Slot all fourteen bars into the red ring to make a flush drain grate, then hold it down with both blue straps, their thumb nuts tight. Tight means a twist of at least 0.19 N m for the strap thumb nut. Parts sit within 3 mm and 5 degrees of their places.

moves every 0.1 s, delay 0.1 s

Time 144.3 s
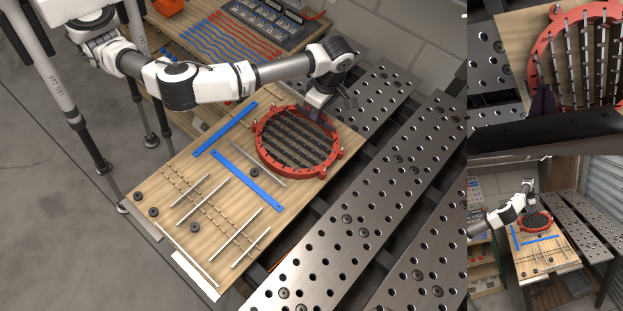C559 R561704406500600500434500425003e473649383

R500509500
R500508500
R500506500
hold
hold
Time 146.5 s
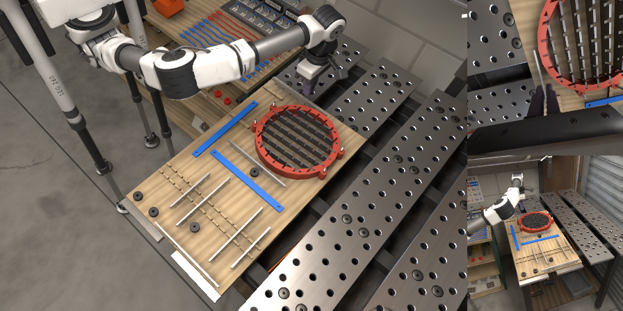C559 R555698426500600500430500429007e473643386

R498519507500501500500
R500511501
R500504500
hold
hold
hold
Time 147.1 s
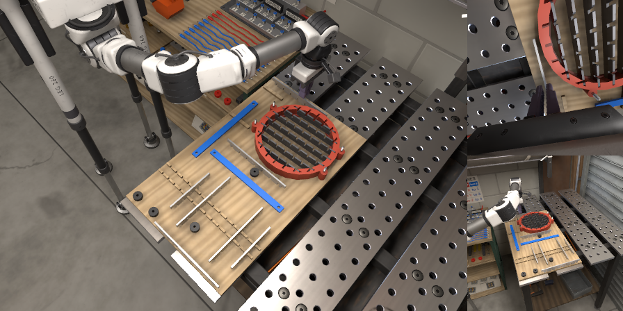C559 R555703428500600500429500429007e473645386

R500504499500500500504
R500508499
R499511499
R499512500
R500510500
R500507500
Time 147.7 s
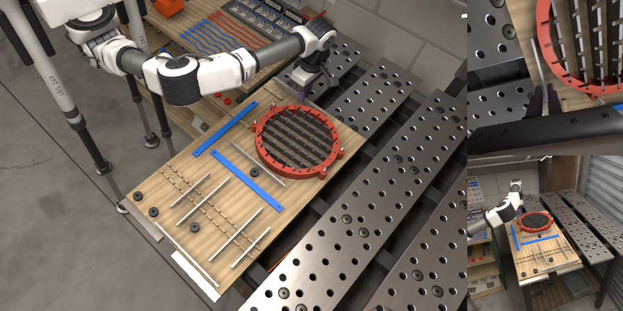C559 R555708427500600500429500429011e474647385

R500504500
hold
hold
hold
R500499500500500500489
hold
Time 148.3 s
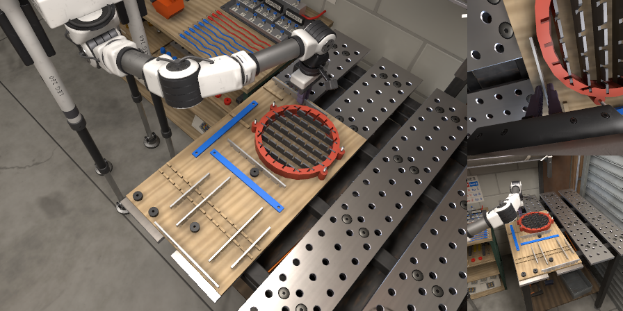C559 R555709427500600500429500429011e474648385

hold
hold
hold
hold
R500490500
R500479499500499500500
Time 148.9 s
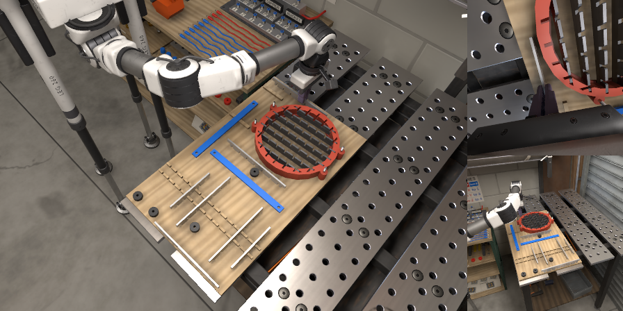C559 R555708427500600500429500429003e474647385

R499465497500496500500
R497459493500492500500
R496467488500483500500
R494480484500474501500
R494490482500470501500
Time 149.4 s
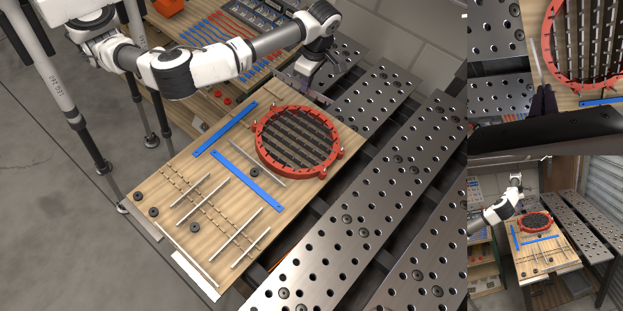C559 R553692423500600500448500414003e470641385

R493494481500469500500
R492496480500468500500
R492497480500468500500
R493499480500469501500
R493500480500469501500
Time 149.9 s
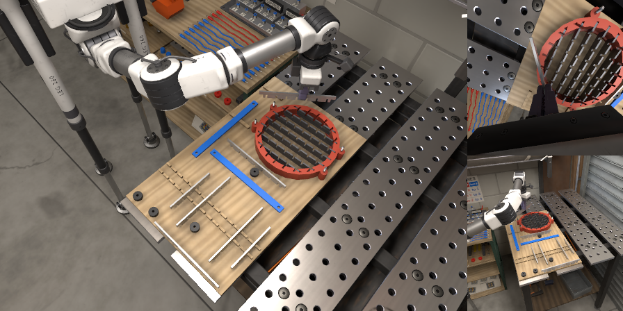C559 R549690412500600500503500400003e465644379

R493501480500469500500
R492502479500469500500
R492504480500468501500
R493507481500468501500
R494512483500471500500
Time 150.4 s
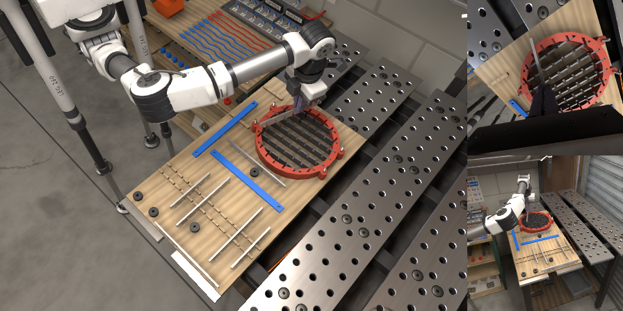C559 R546692402500600500557500418003e460647373

R495516486500475500500
R497517492500484500500
R499516497
R499511500500499500500
hold
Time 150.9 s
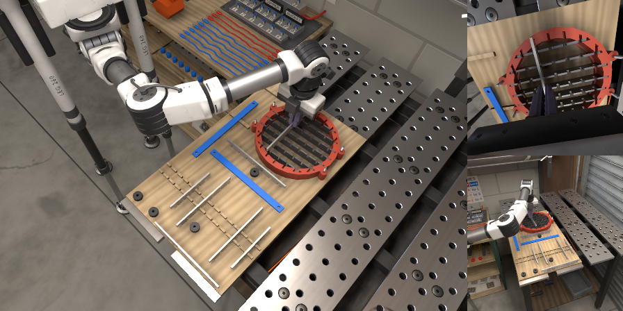C559 R544700398500600500575500434003e458652370

hold
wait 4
R501501499
R501503498
R501507499
R500509500
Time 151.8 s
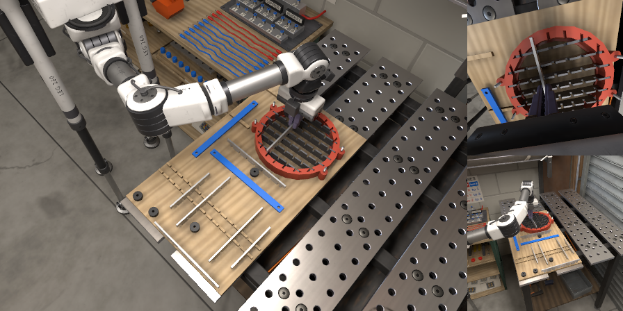C559 R545701397500600500575500434003e458653370

R500510500
R499509500
hold
R498502501
R498503502
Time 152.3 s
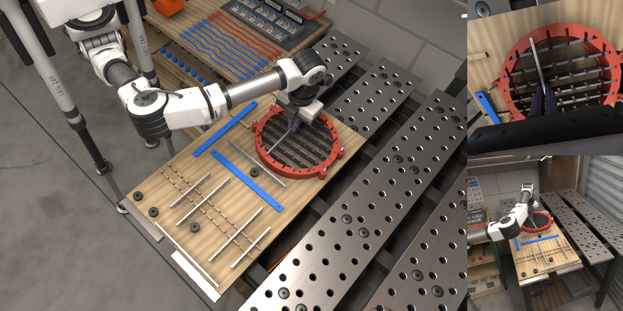C559 R544705397501600500575499434003e458655369

hold
R500502500
R501501499
R501502499
R500504500
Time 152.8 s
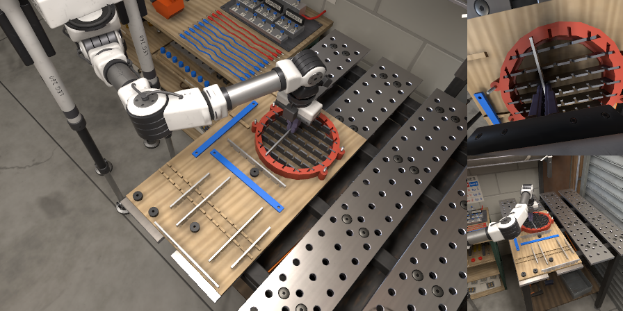C559 R544706397500600500575500434003e458655369

R500505500
R500504500
R500502500
hold
hold
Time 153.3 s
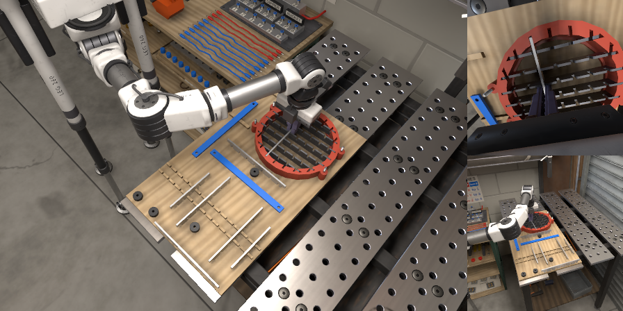C559 R544708397501600500575499434003e458656369

R500502500500500500510
R500502500500500500508
hold
hold
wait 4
R500488500
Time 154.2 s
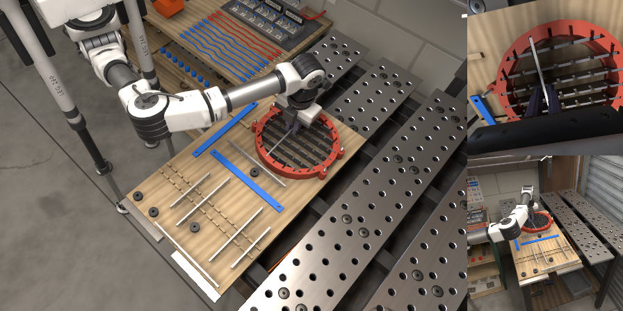C559 R544708398500600500575500434011e458656369

R498476498
R489467490
R477467480
R466477470500501500500
R460488464
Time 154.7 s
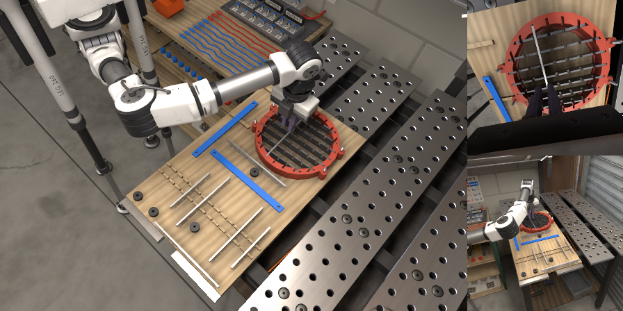C559 R536694390501600500575499434011e449650366

R458497462500501501500
R458499462501501501500e456505484
R457500462e455507486
R457500462500501500500
R457500462
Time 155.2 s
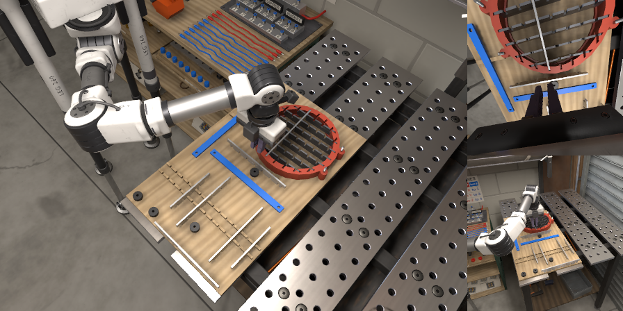C559 R514693369501600500574500432011e425651358

R457501462500502501500
R458502462
R459504463e459498501
R462511466500501500500e462495503
R468519472e467500503
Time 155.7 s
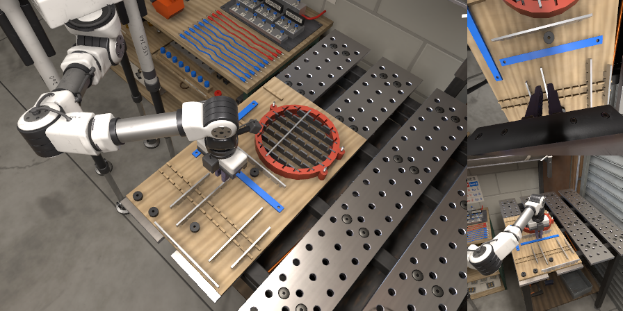C559 R493695350500600500572500431011e403651357

R481523483e481509500
R493521493
R499512499
R500504500
hold
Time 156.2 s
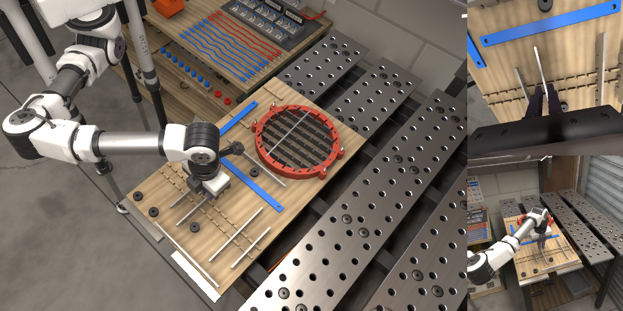C559 R488703345500600500572500431011e397655356

hold
hold
R500504501500501500500
R500508501
R499511500
R500511500
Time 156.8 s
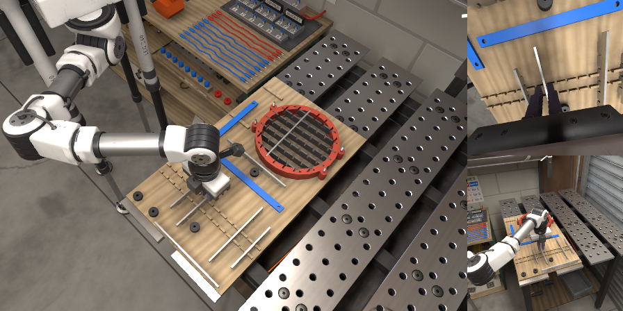C559 R488706345500600500571500430011e397656356

R500509500
R500506500
R500503500
hold
hold
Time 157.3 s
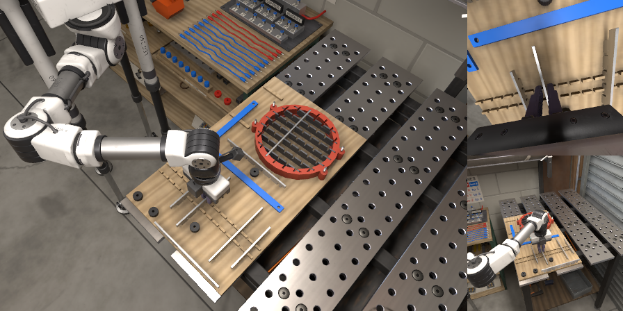C559 R488709345500600500571500430011e397658356

R500500500500500500489
hold
hold
hold
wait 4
R500490500
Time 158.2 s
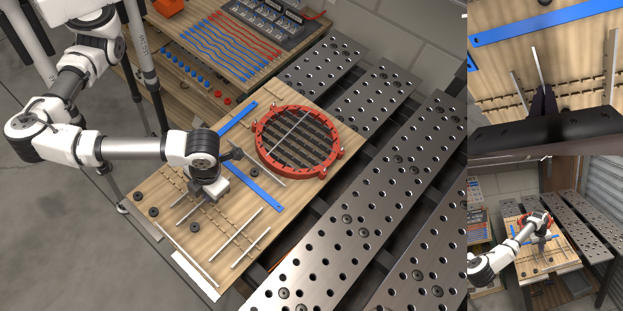C559 R488709345500600500571500430003e397658356

R500479501
R503465504
R508458509
R519463519
R528476530500499501500
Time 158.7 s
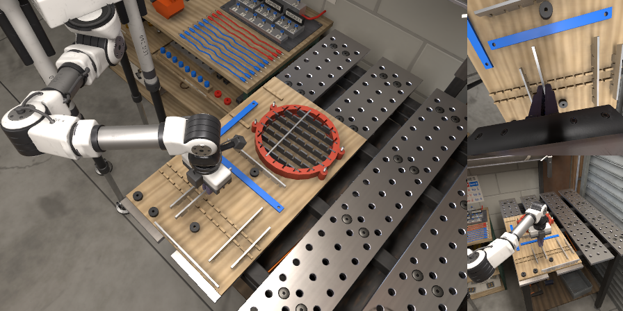C559 R490694348501600500571500430003e401649357

R535489537
R537496539500499500500
R536499539500499499500
R536500539500498499500
R536500539
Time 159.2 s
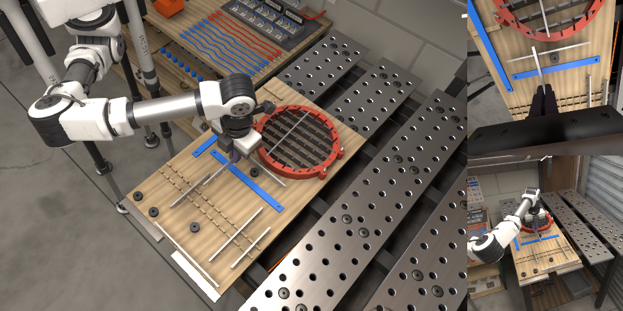C559 R508690368500600500573500431003e420645359

R537500539500499500500
R537499539500499500500
R537500539500498500500
R536501538
R535504538500499499500
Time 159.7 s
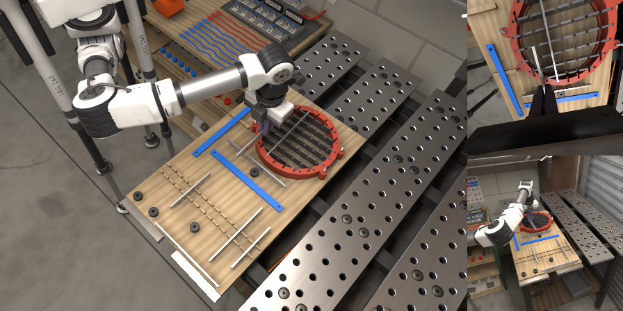C559 R527690388499600500575501433003e442643365

R531512534500499499500
R525520527
R515522515
R506519506
R500510501
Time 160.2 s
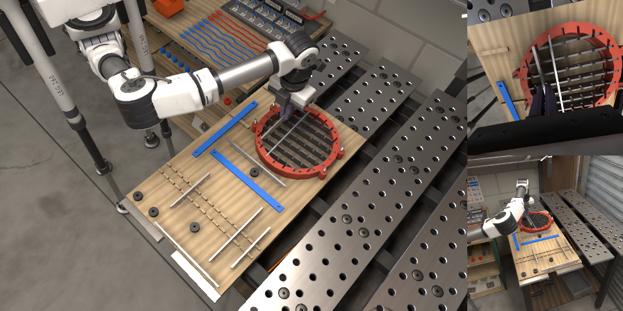C559 R539698402500600500575500434003e454647369

R499503500
hold
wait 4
R500501499
R500503498
R500507498
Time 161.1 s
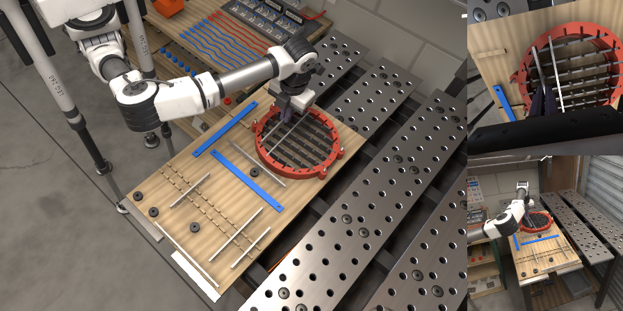C559 R539700402500600500575500434003e454648369

R500510499
R500510500
R500508500
R499505501
hold
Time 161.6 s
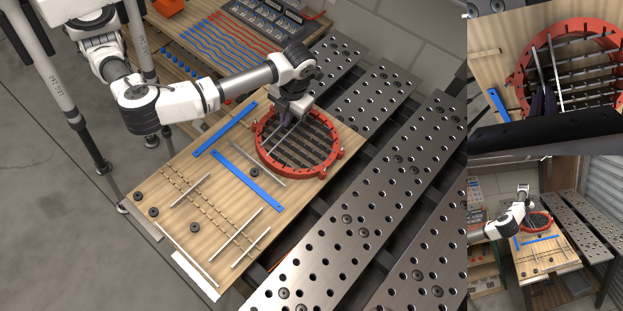C559 R539705402500600500575500434003e454650368

R498503502
hold
R499504500
R501502499
R501502499
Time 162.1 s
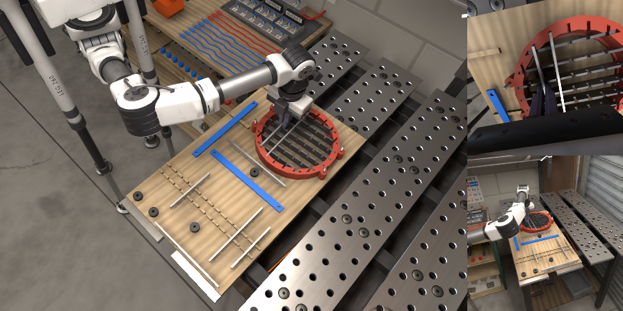C559 R539706402500600500575500434003e454650368

R500504500
R500505500
R500504500
R500502500
hold
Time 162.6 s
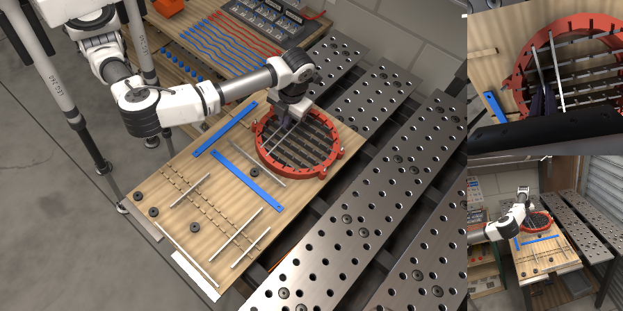C559 R539708402500600500575500434003e454651368

hold
R500501500500500500510
R500501500500500500508
hold
hold
hold
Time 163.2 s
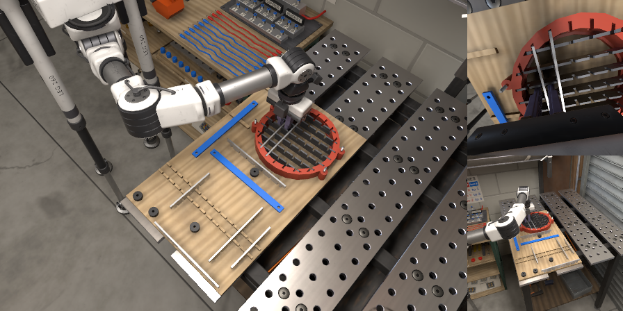C559 R539708402500600500575500434011e454651368

hold
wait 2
R500490500
R498479499
R490469493
R480467484
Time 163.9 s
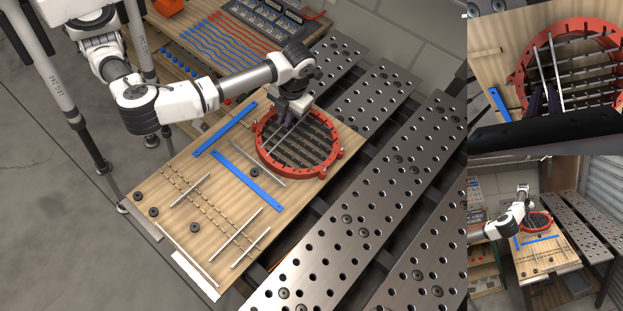C559 R537700401500600500575500434011e452648368

R470475475
R462487470500501500500
R458496467
R458499467500501501500
R458500467500501501500
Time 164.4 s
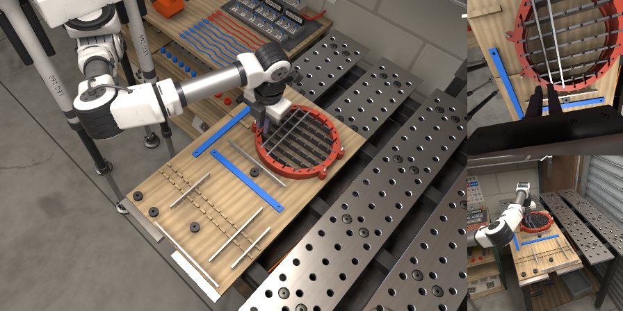C559 R518693385501600500574499433011e431645361

R459500467
R458500466500501500500
R458500466500502501500
R458500466
R459501467
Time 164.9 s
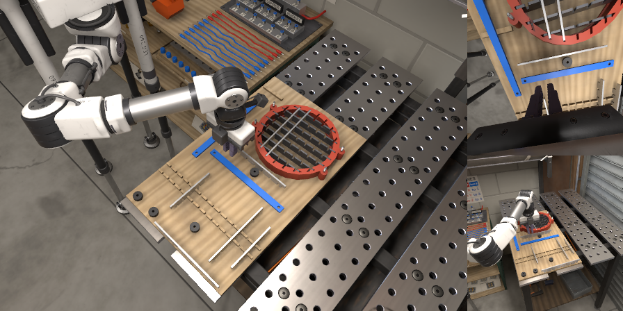C559 R497693367500600500573500432011e407646358

R458502467500501500500
R459505468
R464513471500501500500
R471520477500501501500
R483522486
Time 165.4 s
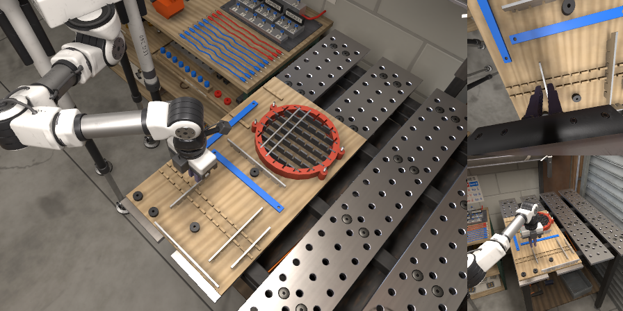C559 R477698351500600500572500430011e387652359

R494519495
R500511500500500500500
hold
R500500500
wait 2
R500503500
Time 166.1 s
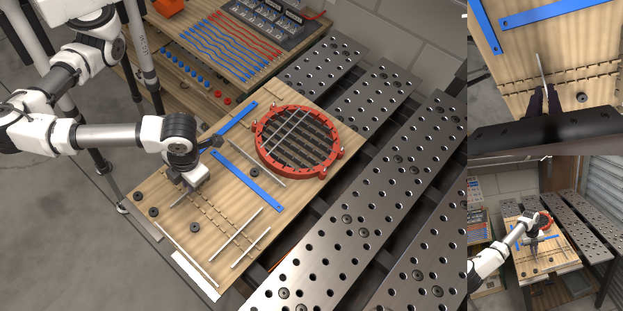C559 R476703350500600500572500430011e386654359

R499506500500501500500
R499508500
R500509500
R500507500
R500505500
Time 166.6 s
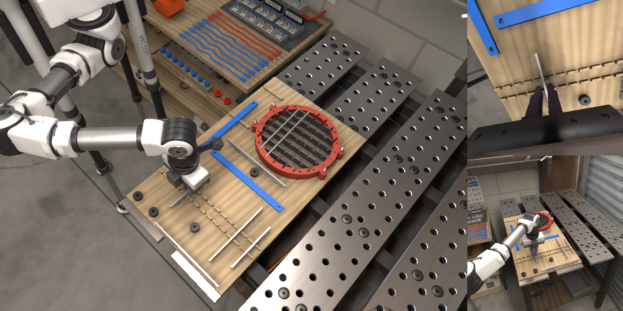C559 R476707350500600500571500430011e385656359

hold
hold
hold
R500500500500500500489
hold
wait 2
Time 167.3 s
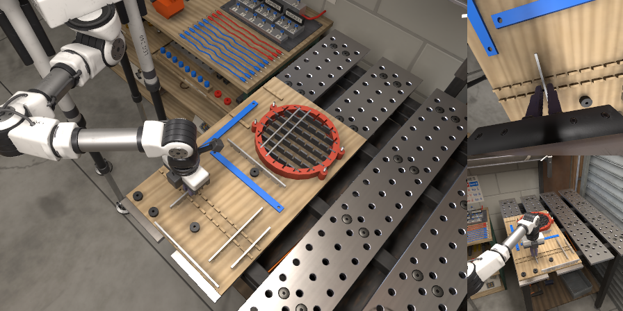C559 R476708350500600500571500430003e385656359

hold
hold
hold
hold
R500490500
R501478501
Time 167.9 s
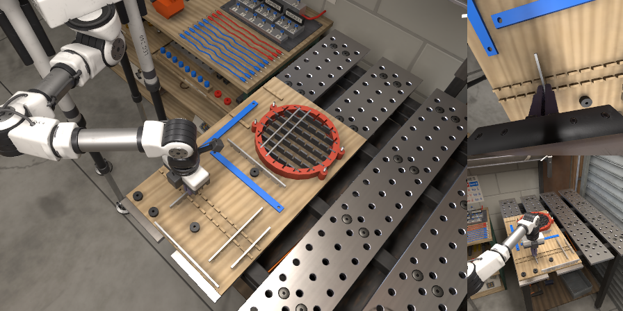C559 R476708350500600500571500430003e385656359

R504464504
R508458508
R520464518
R531477529500499500500
R538490535500498500500
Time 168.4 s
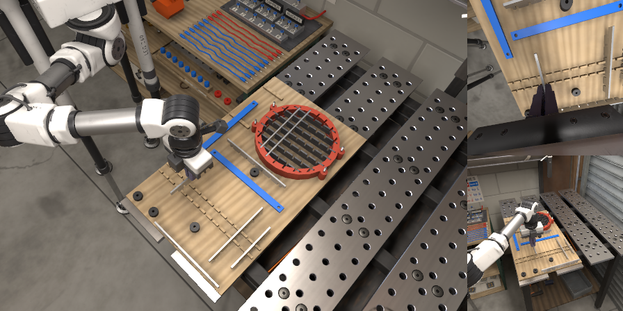C559 R481690356500600500571500430003e394646359

R539496537
R539499537500499500500
R539500537500498500500
R539500537
R539500537500499499500
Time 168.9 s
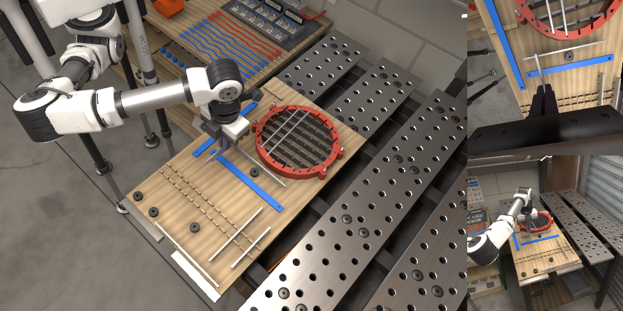C559 R502689375499600500573500432003e415642359

R539499536500499499500
R539500537
R539502537500498500500
R538504536
R534512531
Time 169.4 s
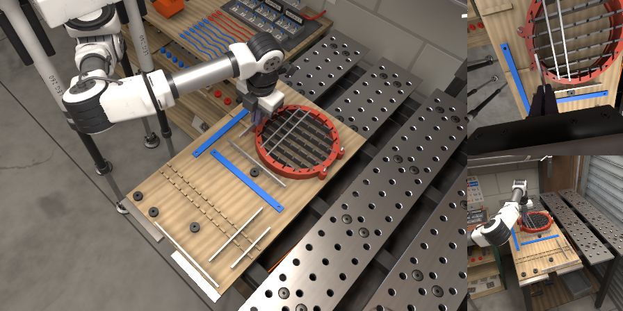C559 R522689395499600500575500434003e439640365

R527520525500499499500
R516522515
R506518506
R500511501
hold
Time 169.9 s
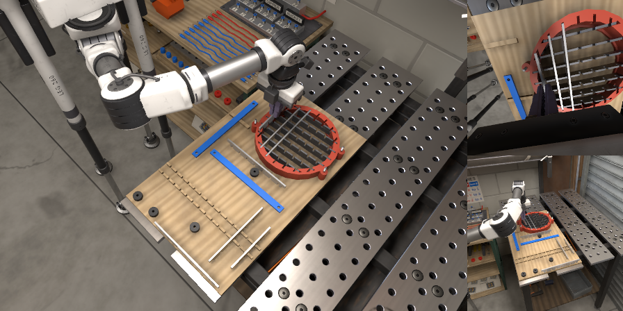C559 R531698404500600500576500434003e448644367

hold
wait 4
R501501499
R501503498
R501507498
R500509499
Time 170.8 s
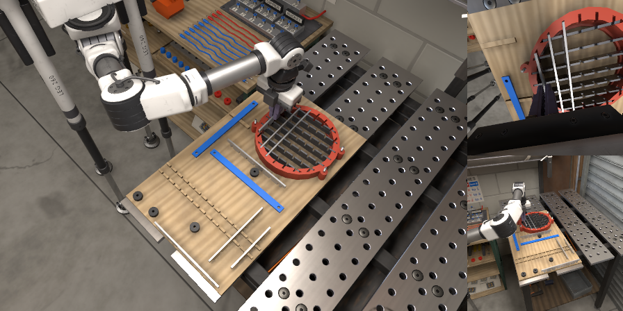C559 R531699403500600500576500434003e448645367

R500510500
R500509500
R500506501
R499502501
R498502502
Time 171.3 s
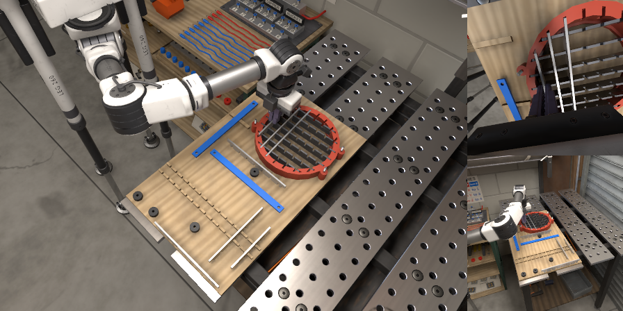C559 R531703403500600500575500434003e448646366

hold
R500503500
R502502499
R501501499
R500501500
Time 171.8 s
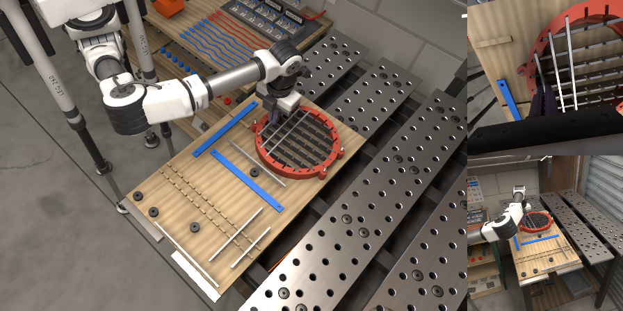C559 R531704404500600500575500434003e448647366

hold
hold
hold
R500500500500500500510
R500500500500500500508
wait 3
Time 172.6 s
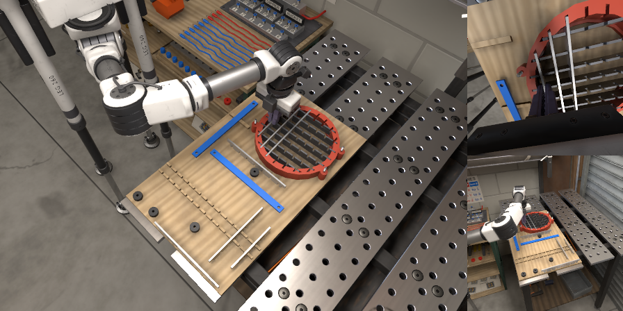C559 R531705404500600500575500434011e448647366

hold
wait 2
R499489498500499500500
R497478495500496500500
R491474484500479500500
R486478473500460500500
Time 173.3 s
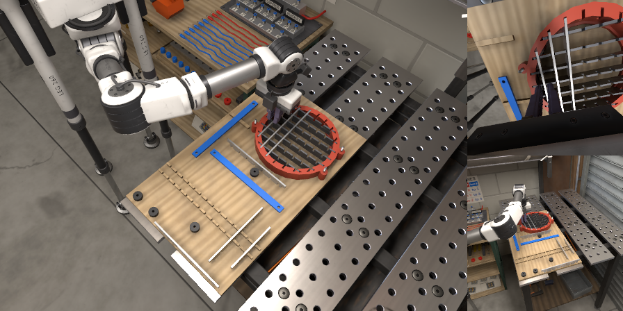C559 R530699402500600500579500439011e445645366

R482485465500449501500
R480493463500446501500
R479499463500446501500
R479505463500446501500
R482512466500449500500
